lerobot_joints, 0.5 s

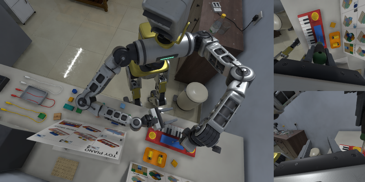R joints 41 53 -61 114 144 -36 95, 367 -18 216, 0 100 -6, 100 0 0, 54. L joints 108 2 -104 63 -68 87 88, 503 -20 248, 0 0 -100, 49 -87 0, 33. Torso joints 405. Base. Camera 478 -294 937, -37 16 -92, 27 96 6
{"right_j1.pos": 41.1, "right_j2.pos": 52.8, "right_j3.pos": -60.8, "right_j4.pos": 114.3, "right_j5.pos": 144.1, "right_j6.pos": -36.4, "right_j7.pos": 94.8, "right_grip.pos": 49, "left_j1.pos": 107.9, "left_j2.pos": 2.1, "left_j3.pos": -104.1, "left_j4.pos": 63.0, "left_j5.pos": -68.1, "left_j6.pos": 86.9, "left_j7.pos": 87.7, "left_grip.pos": 30, "t1.pos": 404.9, "forward.pos": 0.0, "left.pos": 0.0, "turn_left.pos": 0.0}

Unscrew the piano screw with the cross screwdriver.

{"right_j1.pos": 41.0, "right_j2.pos": 52.8, "right_j3.pos": -60.8, "right_j4.pos": 114.3, "right_j5.pos": 144.1, "right_j6.pos": -36.4, "right_j7.pos": 94.8, "right_grip.pos": 49, "left_j1.pos": 104.9, "left_j2.pos": 3.0, "left_j3.pos": -98.3, "left_j4.pos": 63.4, "left_j5.pos": -73.7, "left_j6.pos": 90.1, "left_j7.pos": 22.2, "left_grip.pos": 21, "t1.pos": 404.9, "forward.pos": -0.3, "left.pos": 0.0, "turn_left.pos": 0.0}
